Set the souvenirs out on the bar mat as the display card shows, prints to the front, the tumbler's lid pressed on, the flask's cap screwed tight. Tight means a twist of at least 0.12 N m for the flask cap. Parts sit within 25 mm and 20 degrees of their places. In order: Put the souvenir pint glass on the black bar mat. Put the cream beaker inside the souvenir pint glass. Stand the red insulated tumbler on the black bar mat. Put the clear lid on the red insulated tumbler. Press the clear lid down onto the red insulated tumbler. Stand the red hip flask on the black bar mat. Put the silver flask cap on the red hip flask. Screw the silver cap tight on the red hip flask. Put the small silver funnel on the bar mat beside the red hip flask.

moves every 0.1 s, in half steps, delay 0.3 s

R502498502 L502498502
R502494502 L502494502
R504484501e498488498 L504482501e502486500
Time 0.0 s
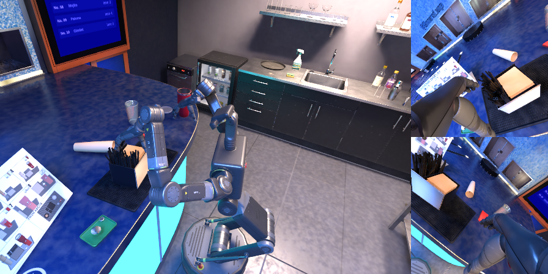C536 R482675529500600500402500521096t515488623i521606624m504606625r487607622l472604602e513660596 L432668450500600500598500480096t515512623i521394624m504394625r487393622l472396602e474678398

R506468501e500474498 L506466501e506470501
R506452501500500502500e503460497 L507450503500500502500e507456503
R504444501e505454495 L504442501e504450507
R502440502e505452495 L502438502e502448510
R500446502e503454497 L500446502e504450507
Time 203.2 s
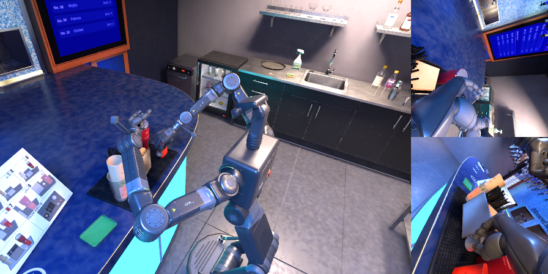C536 R452710499463593506438481424002t516536624i523554626m506553625r490542561l479541555e542628548 L440640478546477586570450449051t515486625i523420625m507420625r490460566l479461559e468667359

R502504502502500502500
Ri500498499
hold
Rr500500499
Rt500505498i500497499m500497499
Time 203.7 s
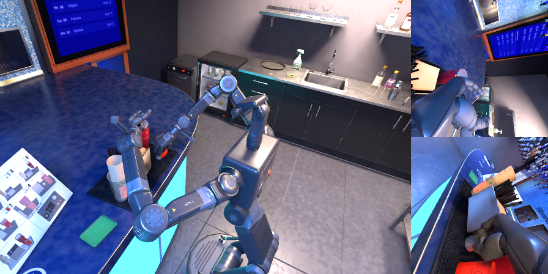C536 R451716500465593513438487423002t516536624i523554626m506553625r490542561l479541555e538627542 L440640479546477586570450449051t515486625i523420625m507420625r490460566l479461559e468667359

hold
Rl500500499
R500506502499500496500i499496499
R497520503498500490500
R493532504495500487500
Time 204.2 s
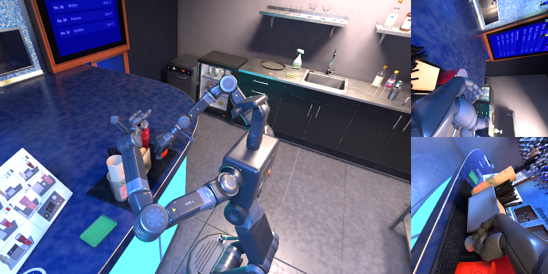C536 R451716500465593513438487423001t516537624i524553625m506553625r490541560l479541555e538627541 L440640479546477586570450449051t515486625i523420625m507420625r490460566l479461559e468667359

R495534503495500489500
R498532502
R502526502500500498500
R504520501
R504514499
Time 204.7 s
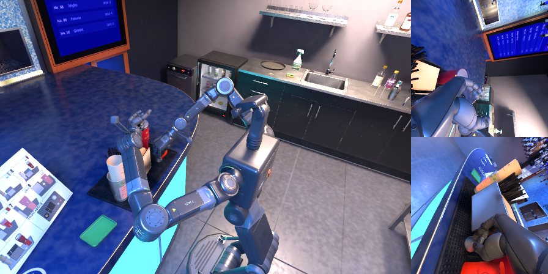C536 R450722500472595511437490423001t516537624i524553625m506552625r490541560l479541554e534631542 L440640479546477586570450449051t515486625i523420625m507420625r490460566l479461559e468667359

R504510499
hold
hold
hold
hold
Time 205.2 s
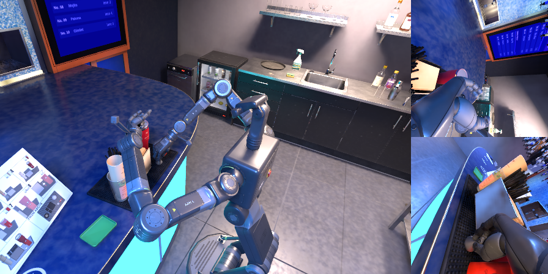C536 R450726500472595511437490423001t516537624i524552625m506552625r490541560l479541554e532634543 L440640479546477586570450449051t515486625i523420625m507420625r490460566l479461559e468667359

Rt500502500i499499500m500499500
Rt501500500i500500501m500499500
Rt500499500i500501500m500501500
Rt500498500i500502500m500502500
Rt500498500i500503499m500503500
Rt500497500i500503500m500504500
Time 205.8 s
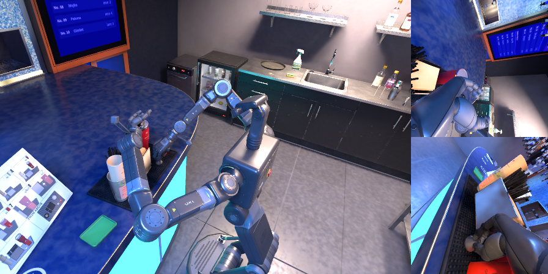C536 R450726500472595511437490423002t516536624i524553626m506553626r490541560l479541554e532634543 L440640479546477586570450449051t515486625i523420625m507420625r490460566l479461559e468667359

Rt500492500i501514500m500513499r500500502l500500502
Rt500490500i500515499m500515499r500500503
Rt500493500i500511500m500510500
Rt500498500i499504500l500500502
Rr499500502
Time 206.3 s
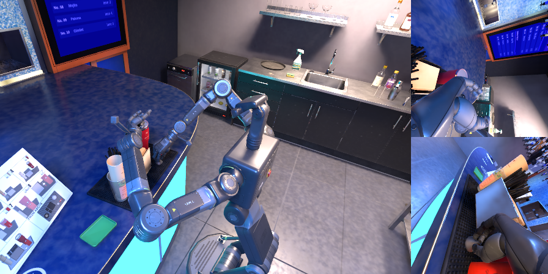C536 R450727500472595511437490423011t516532624i524558626m506558625r490541560l479540554e532634543 L440640479546477586570450449051t515486625i523420625m507420625r490460566l479461559e468667359

Rl500500502
Rr500500502
hold
Rr500499501l500499501
R502496502r500499501
R506488501
R510474498l501500501
R518456496l501500501
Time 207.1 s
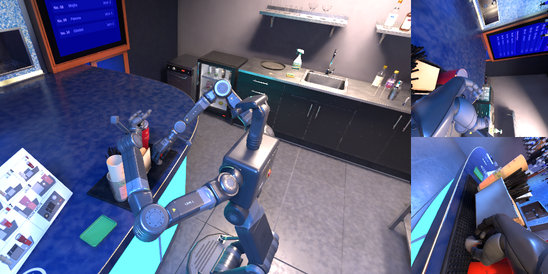C536 R450727500472595511437490423028t516526624i524569625m506569625r490541565l478540559e532634543 L440640479546477586570450449051t515486625i523420625m507420625r490460566l479461559e468667359

R521438493
R525420494
R531404493
R537394491
R540390487e566442483
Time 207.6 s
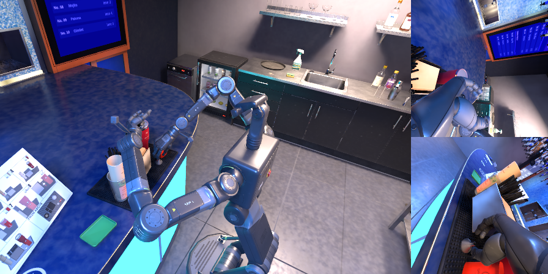C536 R452718499472595511437490423028t516526624i524569625m506569625r490540566l479539560e536629542 L440640479546477586570450449051t515486625i523420625m507420625r490460566l479461559e468667359

R545392483e569446480
R553398480e572450483
R564414475e573458487
R575440470e570466494
R574474473
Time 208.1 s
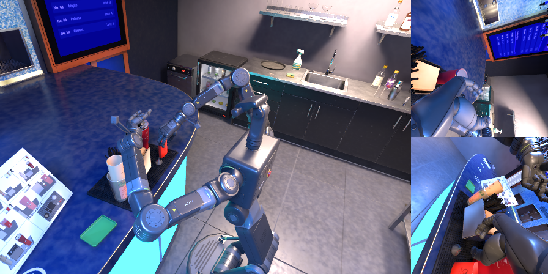C536 R461694496472595511437490423028t516526624i524569625m506569625r490540566l479539560e550615538 L440640479546477586570450449051t515486625i523420625m507420625r490460566l479461559e468667359

R564500477
R546514485
R525512492
R510504498
hold
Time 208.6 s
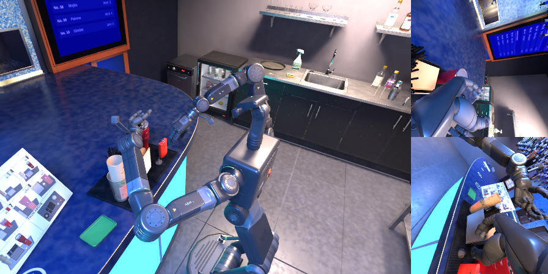C536 R476685490472595511437490423028t516526624i524569625m506569625r490540566l479539560e566607535 L440640478546477586570450449051t515486625i523420625m507420625r490460566l479461559e468667359

hold
hold
hold
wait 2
R500500502
hold
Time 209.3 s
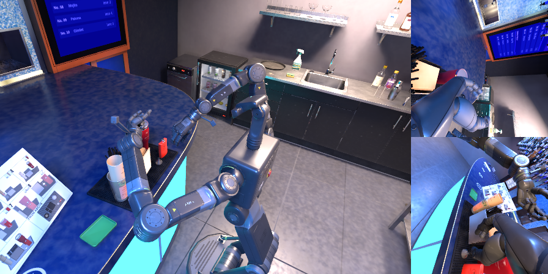C536 R478686489472595511437490423028t515526624i524569625m506569625r490540566l479539560e568606535 L440640478546477586570450449051t515486625i523420625m507420625r490460566l479461559e468667359

hold
hold
hold
hold
hold
hold
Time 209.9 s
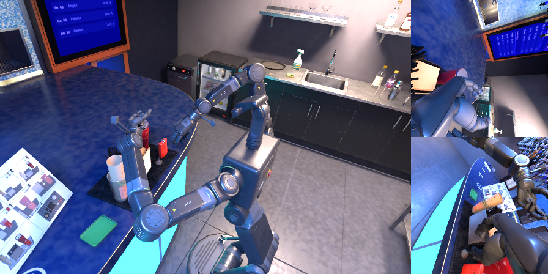C536 R478686489472595511437490423028t515526624i524569625m506569625r490540566l479539560e567607535 L440640478546477586570450449051t515486625i523420625m507420625r490460566l479461559e468667359

hold
hold
hold
hold
hold
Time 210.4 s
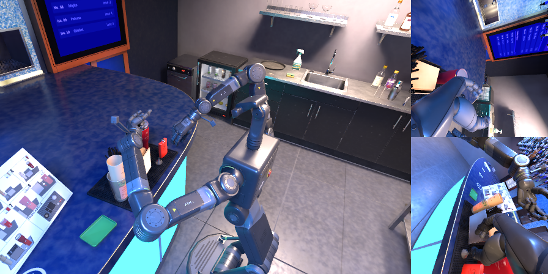C536 R478686489472595511437490423028t515526624i524569625m506569625r490540566l479539560e567607535 L440640478546477586570450449051t515486625i523420625m507420625r490460566l479461559e468667359

done
